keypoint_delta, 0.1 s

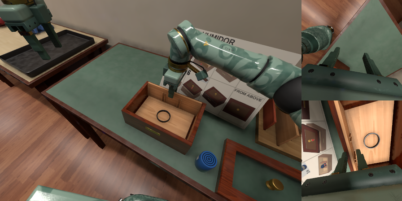R 89 365 345, 0 100 1, -49 1 -87, 26. L -317 200 377, 0 100 0, 0 0 100, 66. Base. Camera 471, 0 77 64, 100 0 0

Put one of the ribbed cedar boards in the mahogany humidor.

R500503501503501504498501496 L500500501500500500500500500 B500500500
